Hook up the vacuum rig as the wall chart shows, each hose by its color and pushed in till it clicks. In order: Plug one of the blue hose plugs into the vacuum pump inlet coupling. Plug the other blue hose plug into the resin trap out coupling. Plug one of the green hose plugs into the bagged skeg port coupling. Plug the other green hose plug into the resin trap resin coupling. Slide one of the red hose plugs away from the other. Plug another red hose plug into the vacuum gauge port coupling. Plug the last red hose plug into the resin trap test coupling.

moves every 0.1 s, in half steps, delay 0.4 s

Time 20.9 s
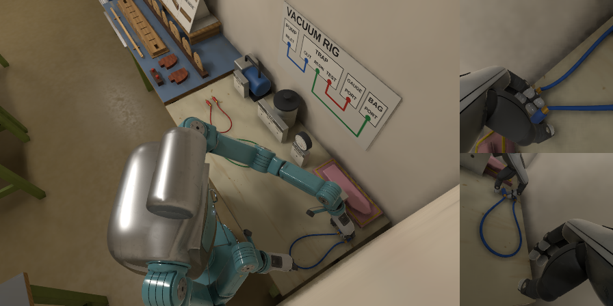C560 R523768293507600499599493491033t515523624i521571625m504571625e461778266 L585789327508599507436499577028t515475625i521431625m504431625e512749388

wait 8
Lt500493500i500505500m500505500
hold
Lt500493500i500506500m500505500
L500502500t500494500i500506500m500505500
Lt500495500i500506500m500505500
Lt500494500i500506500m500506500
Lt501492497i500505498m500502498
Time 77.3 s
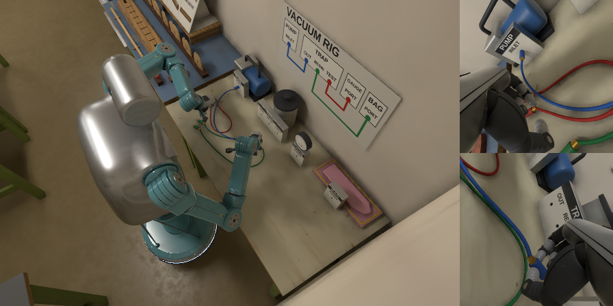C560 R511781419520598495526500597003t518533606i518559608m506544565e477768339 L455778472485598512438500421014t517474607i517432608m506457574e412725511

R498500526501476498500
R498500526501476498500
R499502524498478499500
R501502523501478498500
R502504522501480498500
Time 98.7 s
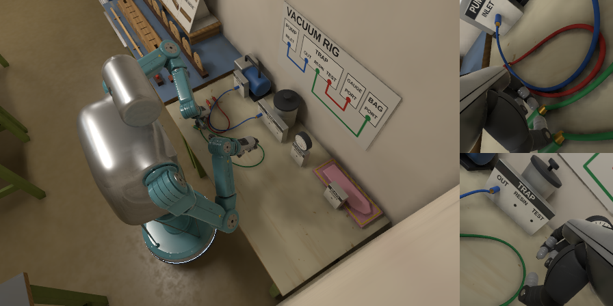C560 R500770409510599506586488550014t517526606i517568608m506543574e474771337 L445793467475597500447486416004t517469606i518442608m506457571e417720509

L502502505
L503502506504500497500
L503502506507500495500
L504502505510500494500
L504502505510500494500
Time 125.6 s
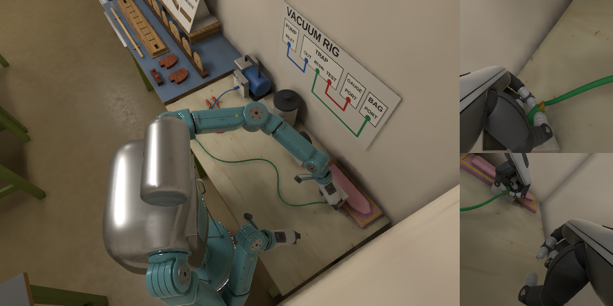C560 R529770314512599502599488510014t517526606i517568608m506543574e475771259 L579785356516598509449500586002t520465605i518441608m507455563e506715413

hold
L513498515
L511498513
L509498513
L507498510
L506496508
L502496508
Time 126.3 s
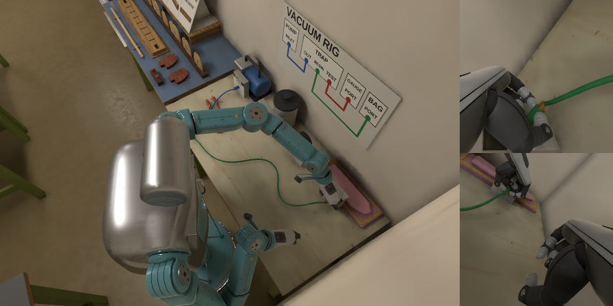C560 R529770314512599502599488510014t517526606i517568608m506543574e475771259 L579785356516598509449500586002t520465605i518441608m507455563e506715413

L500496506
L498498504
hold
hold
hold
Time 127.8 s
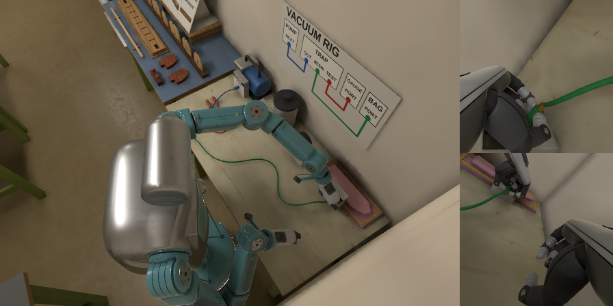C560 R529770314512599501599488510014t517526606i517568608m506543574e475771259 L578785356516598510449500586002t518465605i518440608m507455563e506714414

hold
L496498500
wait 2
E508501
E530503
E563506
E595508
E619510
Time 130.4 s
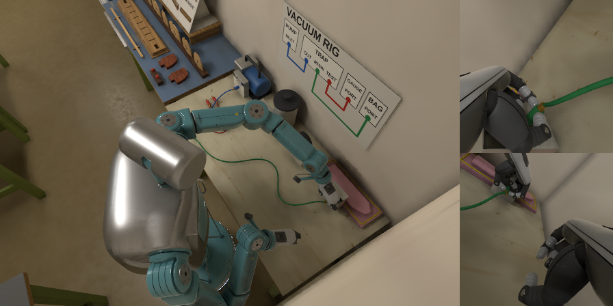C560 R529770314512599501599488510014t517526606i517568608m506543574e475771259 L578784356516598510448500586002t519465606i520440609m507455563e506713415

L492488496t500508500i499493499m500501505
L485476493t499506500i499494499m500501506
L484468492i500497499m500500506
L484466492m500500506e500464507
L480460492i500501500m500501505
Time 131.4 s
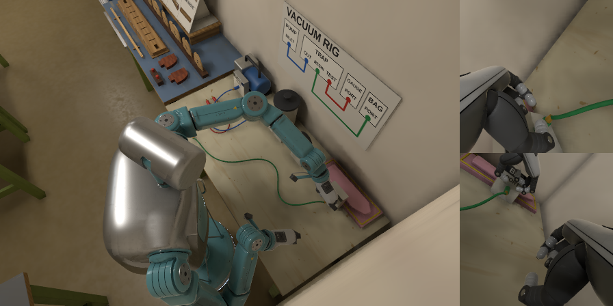C560 R529770314512599501599488510014t517526606i517568608m506543574e475771259 L573775354517598510448500586014t517474606i517432608m507456573e506705417

L452476522500484500500e479456530
L453486524500484503500
L451492528500482503500
L451494531501480502500
L452496532500478500500
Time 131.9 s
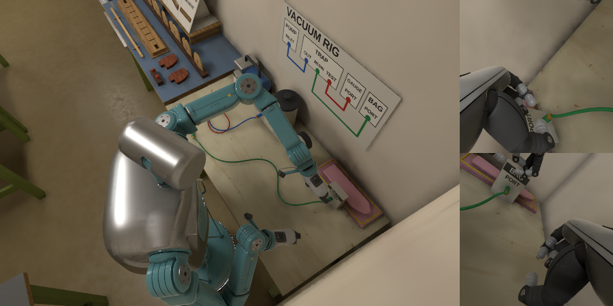C560 R529770314512599501599488510014t517526606i517568608m506543574e475771259 L562764357517598512440501580014t517474606i517432608m507457574e502691425

L451498535500478500500
L452498540501478502500
L452498542501476502500
L454498543501474502500
L456496544500474500500e475494530
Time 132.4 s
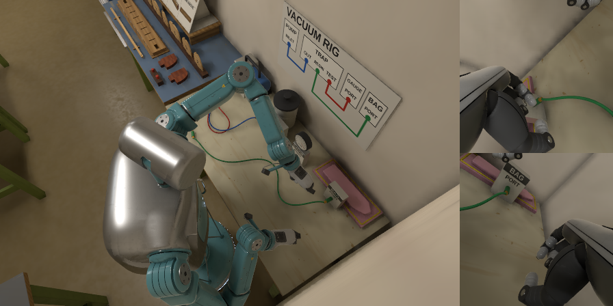C560 R529770314512599502599488510014t517526606i517568608m506543574e475771259 L550762364515598515428501569014t517474606i517432608m507457574e496686435

L456496544500474500500
L456498544501474502500
L460500544501474502500
L464498543501476502500
L466498542501478502500
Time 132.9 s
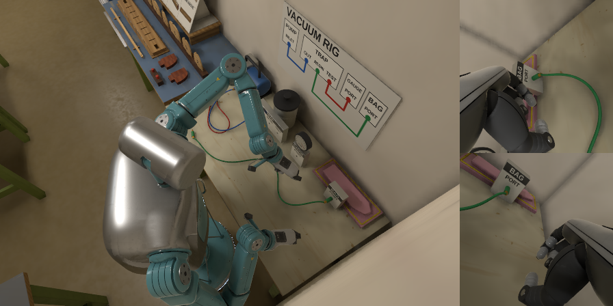C560 R529770314512599501599488510014t517526606i517568608m506543574e475770259 L536761376511598518413501549014t517474606i517432608m507457574e490686444

L469500539501478502500
L474500536500480500500e478498518
Re504504502 L478500528500484500500
L487500517501490502500
hold
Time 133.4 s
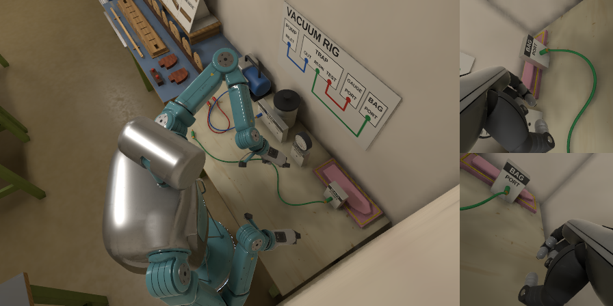C560 R529770314512599501599488510014t517526606i517568608m506543574e475770259 L526760388506598520404500529014t517474606i517432608m507457574e483687452

hold
hold
hold
hold
hold
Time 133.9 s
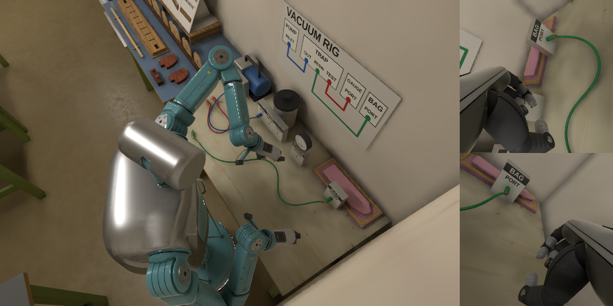C560 R529770314512599501599488510014t517526606i517568608m506543574e475771259 L522760393504598520402500519014t517474606i517432608m507457574e479686455

L500498497
hold
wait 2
B498502504
B493506515
B485512530
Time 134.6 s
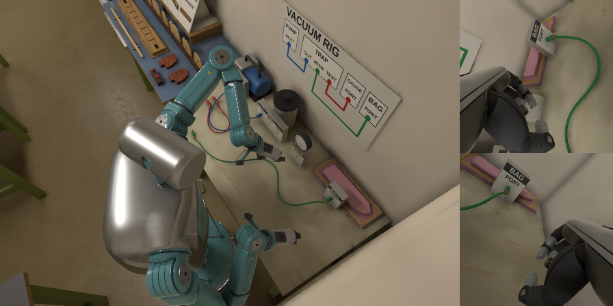C560 R529770314512599501599488510014t517526606i517568608m506543574e475771259 L522760392504598520402500519014t517474606i517432608m507457574e480686455

B477518544
B470522556
B466525564
B464527568
L498500501 B464527568
B466525565
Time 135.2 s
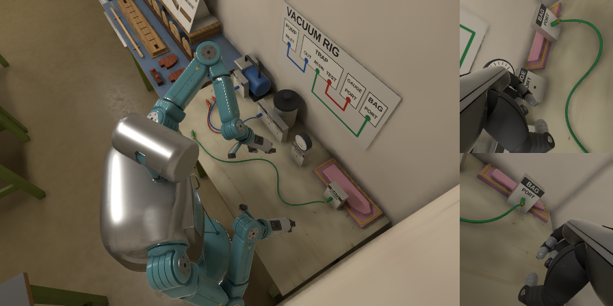C560 R524770327512599503598488518014t517526606i517568608m506543574e475771268 L511760405502598521401499511014t517474606i517432608m507457574e463686463

B470522557
B476518546
B483513533
B491506518
hold
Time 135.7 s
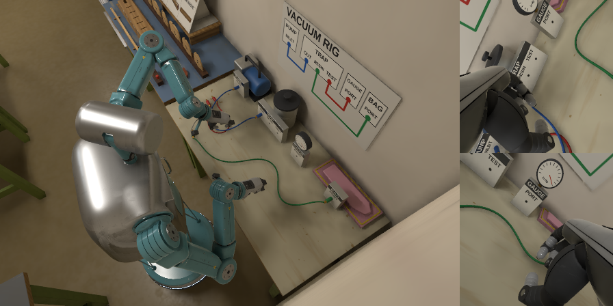C560 R502770366511599505590488542014t517526606i517568608m506543574e469771296 L468760438497598520401500485014t517474606i517432608m507457574e408686482

hold
hold
hold
hold
hold
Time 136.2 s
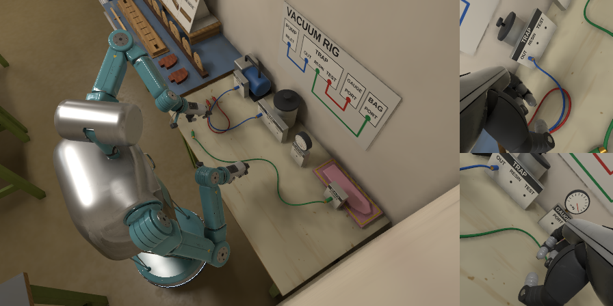C560 R489770380511599506585488552014t517526606i517568608m506543574e465771307 L449760447495598520403500475014t517474606i517432608m507457574e384686485

hold
E491499
E468496
E436491
E407487
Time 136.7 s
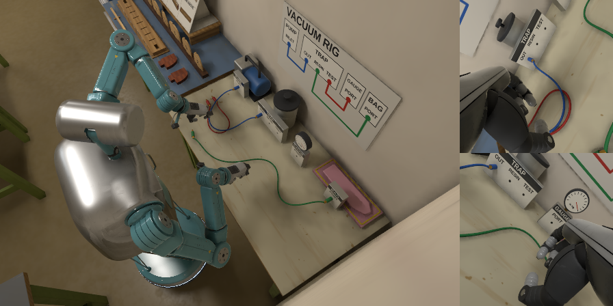C560 R490770379510599507585488552014t517526606i517568608m506543574e465771306 L449760447494598520403500475014t517474606i517432608m507457574e385686485

E394485
E400486
E425489
hold
hold
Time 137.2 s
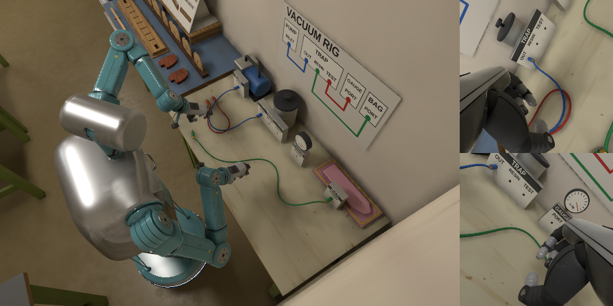C560 R490770379510599507585488552014t517526606i517568608m506543574e465771307 L449760447494598520403500475014t517474606i517432608m507457574e385686485

hold
hold
hold
hold
hold
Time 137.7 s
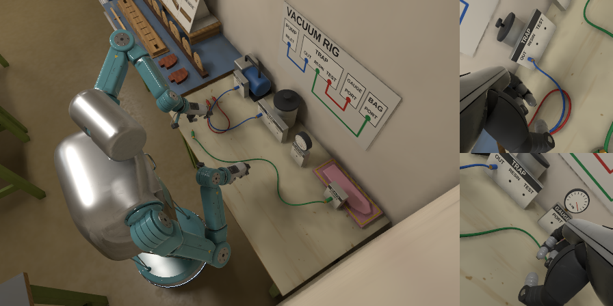C560 R490770379510599507585488552014t517526606i517568608m506543574e465771307 L449760447494598520403500475014t517474606i517432608m507457574e385686485

L497514503500502500500
L494530506
L489542506500504500500
L486548506500506500500
L484552504500506500500e484554513
L480554503501506499500e477564514
L475554503501506499500
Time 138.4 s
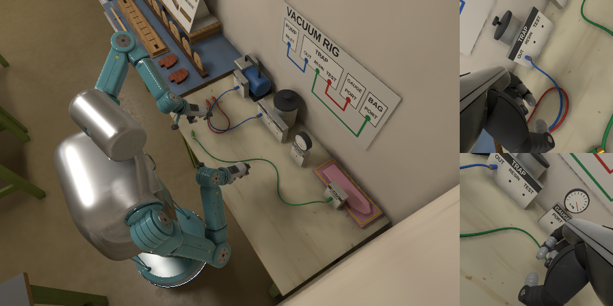C560 R490770379510599507585488552014t517526606i517568608m506543574e465771306 L449764448495598520403500476014t517474606i517432608m507457574e384688486

L470552502500506500500e472548509
L467546499
L467538496499504499500e465544504
L469530494499504499500
L472524497500504500500
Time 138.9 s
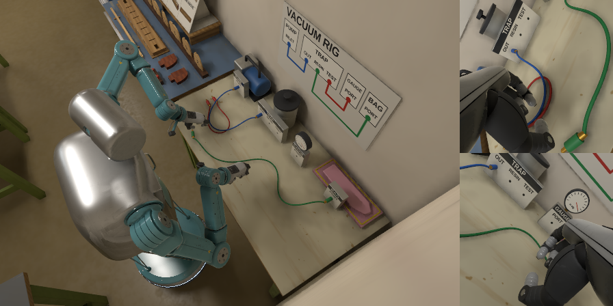C560 R490770379510599507585488552014t517526606i517568608m506543574e465770306 L443778449496598521402500481014t517474606i517432608m507457574e380701488

L484516499
L496506499
hold
hold
hold
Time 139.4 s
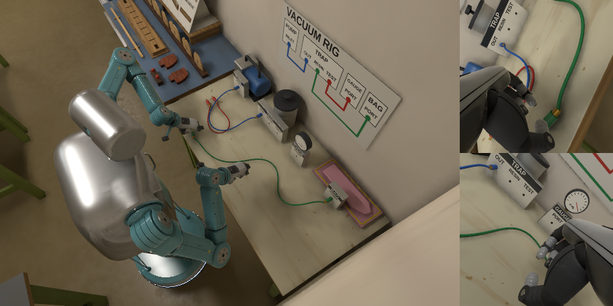C560 R490770379510599507585488552014t517526606i517568608m506543574e465771306 L436786448497598520401500484014t517474606i517432608m507457574e372710489

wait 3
L500504500
L500508500
L499510499e496514499
L499512499
L499512499500502500500e496516499
L501512499
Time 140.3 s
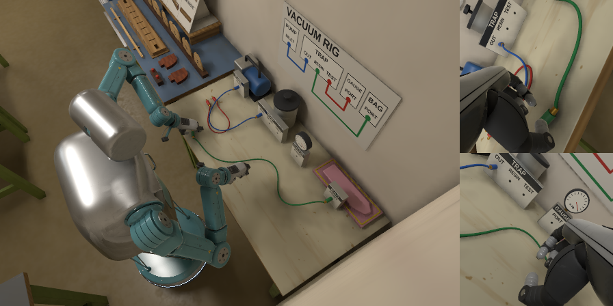C560 R490770379510599507585488552014t517526606i517568608m506543574e465771306 L435787448497598520401500485014t517474606i517432608m507457574e372711489

L500512500
L500512500
L499512499
L500508500
L500506500
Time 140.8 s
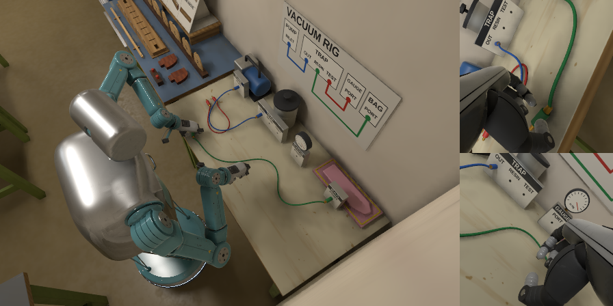C560 R490770379510599506585488552014t517526606i517568608m506543574e465771307 L435790448497598520401500486014t517474606i517432608m507457574e372714489

hold
L499502499
L500502500
L500504500
hold
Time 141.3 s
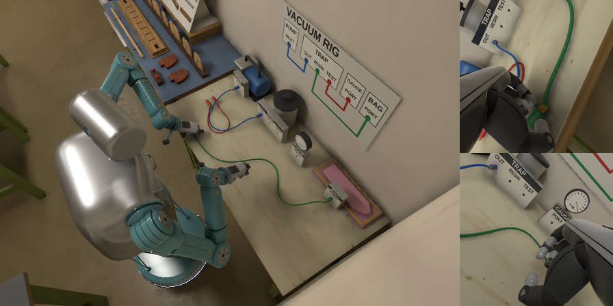C560 R490770379510599507585488552014t517526606i517568608m506543574e465771307 L435793448497598520401500486014t517474606i517432608m507457574e372716489

L500502500
L500502500
hold
L501502501
L501504501
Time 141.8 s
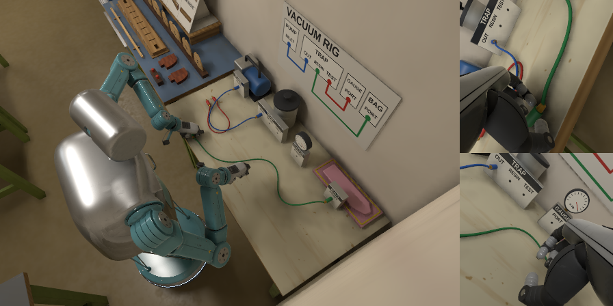C560 R490770379510599507585488552014t517526606i517568608m506543574e465771307 L435793447497598520401500486014t517474606i517432608m507457574e372716489

hold
L501502499
hold
L500504500
hold
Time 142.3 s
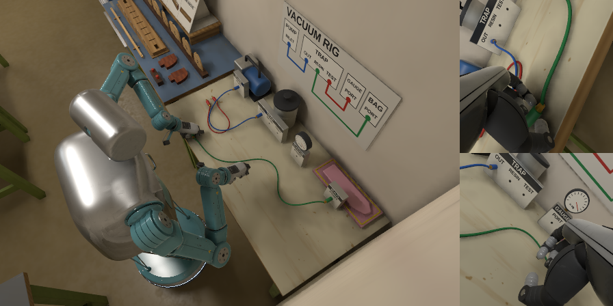C560 R490770379510599507585488552014t517526606i517568608m506543574e465771307 L435794448497598520401500486014t517474606i517432608m507457574e372716489

L500500500
hold
Li500499501
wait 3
Lt500497500i500503500
Lt500495500i500505500
hold
Li501505500
Lt501498500i501505500
Li501505500
Li499500500
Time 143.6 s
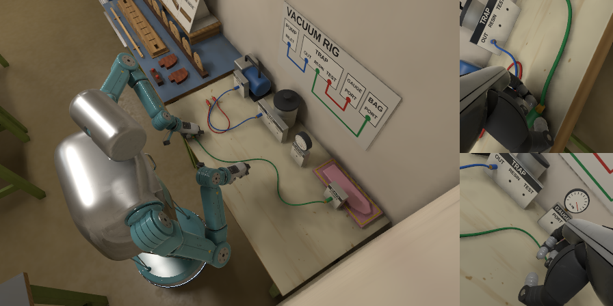C560 R490770379510599507585488552014t517526606i517568608m506543574e465771307 L436794448497598520401500486009t517471606i518436608m507457574e373717489

Lt500500499i500501499m500500499
Lt500498499i500502499m500500497
hold
Lt500497499i501504499m500500497
Lm500500497
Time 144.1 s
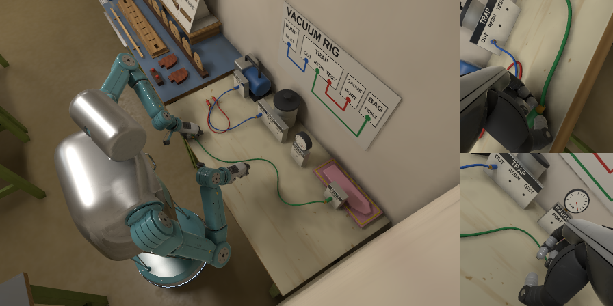C560 R490770379510599507585488552014t517526606i517568608m506543574e465771307 L436794447497598520401500486005t518469606i518440608m507457574e373717489

L500502500m500500497
Lm500500497
Lm500500497
hold
Lm500499498
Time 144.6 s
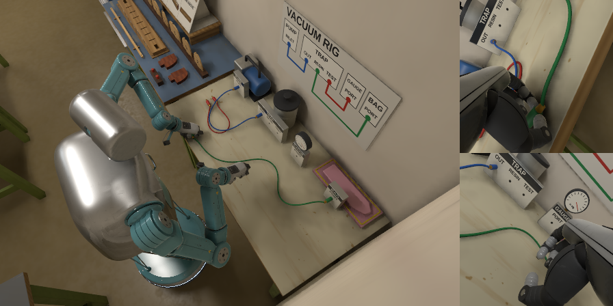C560 R490770379510599507585488552014t517526606i517568608m506543574e465771307 L436794448497598520401500486003t518467606i519441608m507457569e373717489

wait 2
L499498499
L499494499
L500488500
L501486501
L501484501t500500499i500503499m500500501
L500482500m500500502
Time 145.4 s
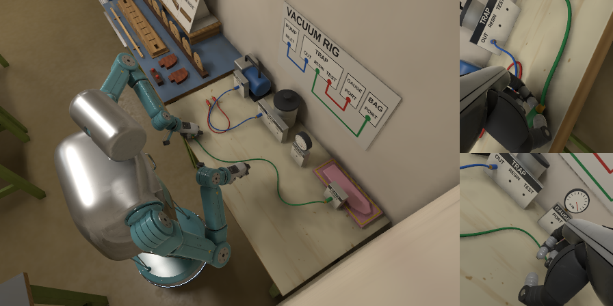C560 R490770379510599506585488552014t517526606i517568608m506543574e465771307 L435794447497598520401500486004t518467606i519441608m507456565e373717489

L500480500
L500482500
L501484501
L500488500
hold
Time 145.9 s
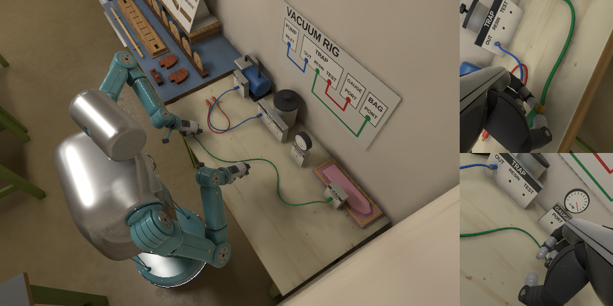C560 R490770379510599507585488552014t517526606i517568608m506543574e465771307 L435790447497598520401500486004t518468606i518441608m507456566e372715489

hold
hold
hold
hold
hold
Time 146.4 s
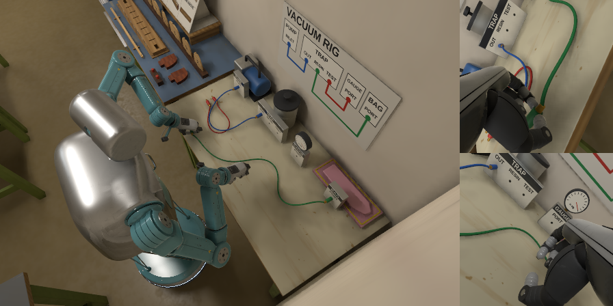C560 R490770379510599507585488552014t517526606i517568608m506543574e465771307 L435787448497598520401500486004t518468606i518441608m507456567e371713489

hold
L507496501500504500500t499499500m500501501
L516492501500510500500i501504498
L520488503500514500500m500500499
L523486503500516500500t500498499
L525484506500518500500
L528484506500520500500
L530484504499520499500e506476500
L530486504499522499500
L530490504500524500500
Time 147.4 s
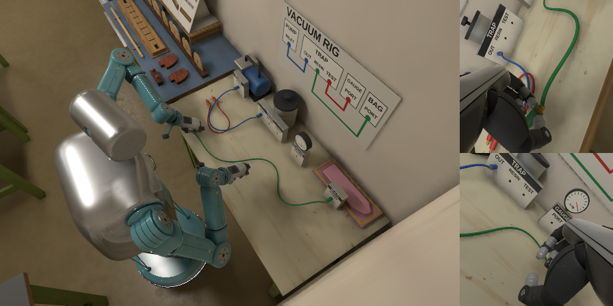C560 R490770379510599507585488552014t517526606i517568608m506543574e465771307 L439784448499598521400500495004t517468606i519441608m507456566e371711489

L528494506500524500500
L527498504500524500500
L525502506500526500500
L525502506500528500500
L525502506500528500500
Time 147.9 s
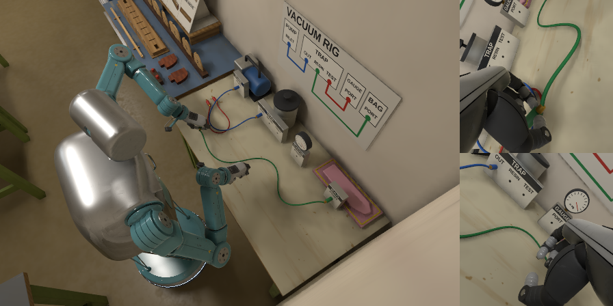C560 R490770379510599507585488552014t517526606i517568608m506543574e465771307 L447781449503598520401500515004t517467606i519441608m507456566e372706490

L525500506500526500500t500498499i500505498m500500499e513494499
L524500507500526500500i500504498e513500499
L524498507499526501500e513498499
L524498507499526501500
L523498506499526499500e518496496
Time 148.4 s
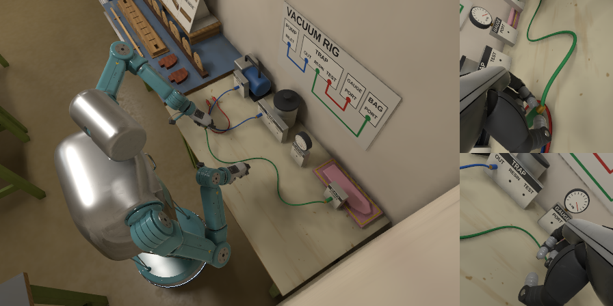C560 R490770379510599506585488552014t517526606i517568608m506543574e465771307 L454781451507598519407500536004t517467606i519441608m507456566e375702489

L520500506500526500500i501504498e513506499
L517502506500524500500
L516502504500524500500
L514500506500522500500m500500499
L514500506500520500500
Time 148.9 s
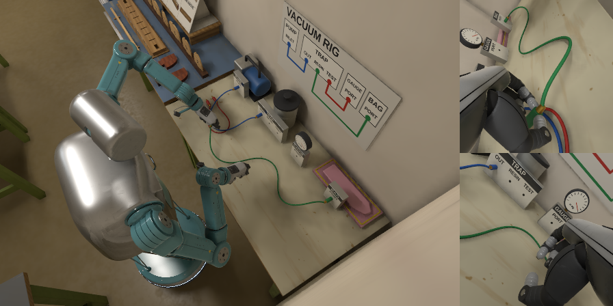C560 R490770379510599507585488552014t517526606i517568608m506543574e465771307 L460781452511598517418500557004t517467607i518441608m507456565e379701489

L513502504500518500500m500500501
L508502503500518500500
L506500503500516500500
L506500503500512500500
hold
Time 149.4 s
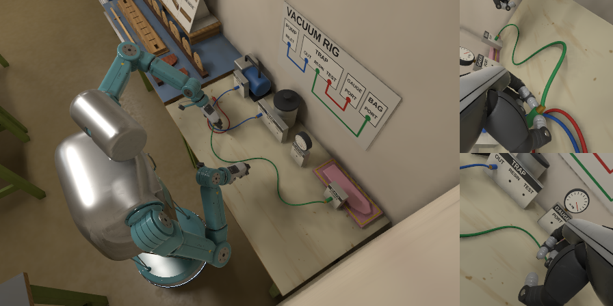C560 R490770379510599507585488552014t517526606i517568608m506543574e465771307 L465781454515598513433500574004t517467607i519441608m507456565e383703488

L501500501500502500500
hold
hold
B501499499
B509495491
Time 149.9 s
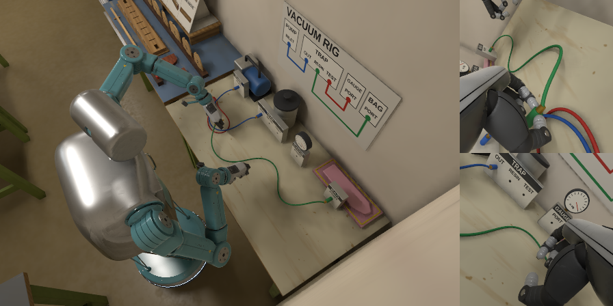C560 R490770379510599507585488552014t517526606i517568608m506543574e465771307 L467781454516598511442500582004t517467607i519441608m507456566e385706488

B522488477
B534481463
B539477457
B536479460
B526485471
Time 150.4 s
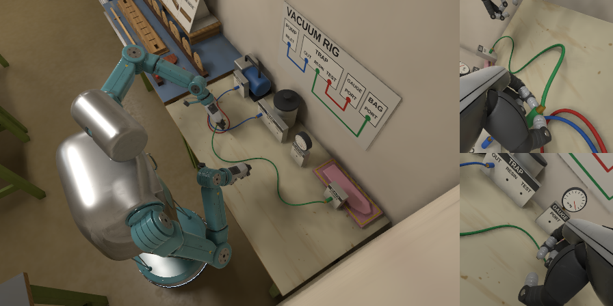C560 R493770377511599506586487550014t517526606i517568608m506543574e467771306 L471781453517598511444500583004t517467607i519441608m507456566e387706488

B512493487
hold
hold
hold
hold
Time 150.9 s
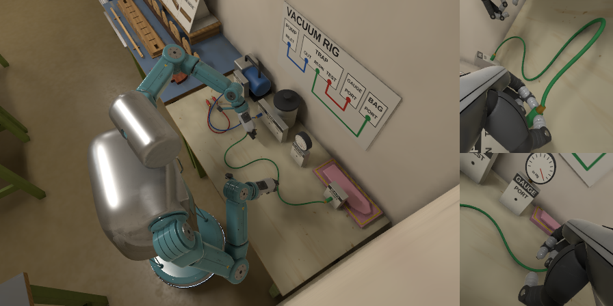C560 R517770361511599505592488538014t517526606i517568608m506543574e480771294 L506781439517598509456500590004t517467607i519441608m507456566e427706485

hold
hold
hold
L503502502500498500500
L506502505
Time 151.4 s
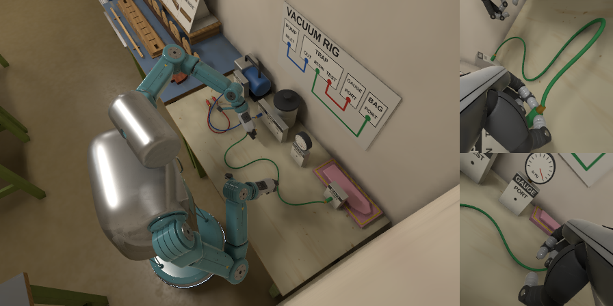C560 R516770362511599505592488538014t517526606i517568608m506543574e480771294 L504781439517598509456500590004t517467607i519441608m507456566e428706485

L510504507500496500500
L511504505
L511506505501496498500
L509504504501496498500
L508504506500496500500
L510504507
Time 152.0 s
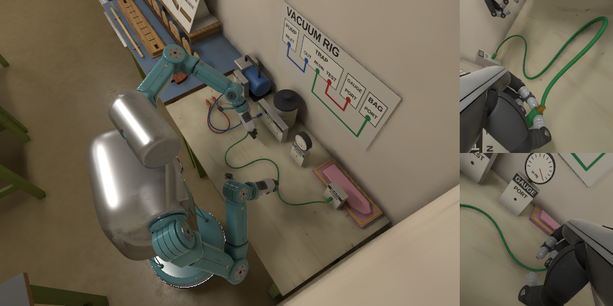C560 R516770362511599505592488538014t517526606i517568608m506543574e481771294 L506782440517598509454500589004t517467607i519441608m507456566e428707484

L510504507500498500500
L508504506501496498500
L508504506
L511502505
L511502505500498500500
